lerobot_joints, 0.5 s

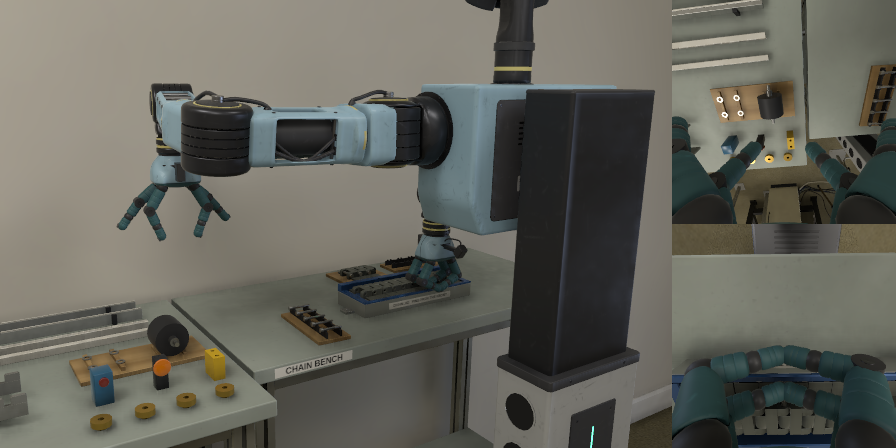R joints 59 35 -93 123 58 -87 -1, 300 -66 29, 0 0 -100, 0 100 0, 0, tips 19 -5 107, 19 5 107, -19 4 106, -19 -4 106. L joints 89 96 -82 108 -88 96 -83, 368 474 222, 0 0 -100, -11 -99 0, 112, tips 19 92 115, 19 -92 115, -19 -32 131, -19 31 132. Torso joints 767. Base. Camera -739 828 483, 83 -51 -22, -52 -85 1
{"right_j1.pos": 58.9, "right_j2.pos": 35.1, "right_j3.pos": -92.6, "right_j4.pos": 122.9, "right_j5.pos": 57.7, "right_j6.pos": -86.8, "right_j7.pos": -0.8, "right_grip.pos": 0, "right_thumb_x.pos": 18.6, "right_thumb_y.pos": -4.9, "right_thumb_z.pos": 107.3, "right_index_x.pos": 18.6, "right_index_y.pos": 5.0, "right_index_z.pos": 107.5, "right_middle_x.pos": -18.6, "right_middle_y.pos": 4.2, "right_middle_z.pos": 106.1, "right_ring_x.pos": -18.6, "right_ring_y.pos": -4.5, "right_ring_z.pos": 106.4, "left_j1.pos": 88.7, "left_j2.pos": 95.8, "left_j3.pos": -82.3, "left_j4.pos": 108.4, "left_j5.pos": -87.9, "left_j6.pos": 96.3, "left_j7.pos": -83.3, "left_grip.pos": 100, "left_thumb_x.pos": 18.6, "left_thumb_y.pos": 92.3, "left_thumb_z.pos": 114.7, "left_index_x.pos": 18.6, "left_index_y.pos": -91.5, "left_index_z.pos": 115.1, "left_middle_x.pos": -18.6, "left_middle_y.pos": -32.3, "left_middle_z.pos": 131.2, "left_ring_x.pos": -18.6, "left_ring_y.pos": 31.2, "left_ring_z.pos": 131.5, "t1.pos": 766.9, "forward.pos": 0.0, "left.pos": 0.0, "turn_left.pos": 0.0}

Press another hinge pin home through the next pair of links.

{"right_j1.pos": 59.4, "right_j2.pos": 34.8, "right_j3.pos": -91.7, "right_j4.pos": 120.4, "right_j5.pos": 59.1, "right_j6.pos": -86.3, "right_j7.pos": -3.0, "right_grip.pos": 0, "right_thumb_x.pos": 18.6, "right_thumb_y.pos": 3.1, "right_thumb_z.pos": 101.3, "right_index_x.pos": 18.6, "right_index_y.pos": -7.8, "right_index_z.pos": 96.4, "right_middle_x.pos": -18.6, "right_middle_y.pos": -7.0, "right_middle_z.pos": 96.9, "right_ring_x.pos": -18.6, "right_ring_y.pos": 6.6, "right_ring_z.pos": 97.4, "left_j1.pos": 88.7, "left_j2.pos": 95.5, "left_j3.pos": -82.3, "left_j4.pos": 108.1, "left_j5.pos": -87.9, "left_j6.pos": 96.3, "left_j7.pos": -83.3, "left_grip.pos": 100, "left_thumb_x.pos": 18.6, "left_thumb_y.pos": 92.0, "left_thumb_z.pos": 114.7, "left_index_x.pos": 18.6, "left_index_y.pos": -91.4, "left_index_z.pos": 114.9, "left_middle_x.pos": -18.6, "left_middle_y.pos": -32.4, "left_middle_z.pos": 131.1, "left_ring_x.pos": -18.6, "left_ring_y.pos": 31.3, "left_ring_z.pos": 131.5, "t1.pos": 766.7, "forward.pos": 0.2, "left.pos": 0.0, "turn_left.pos": 0.0}
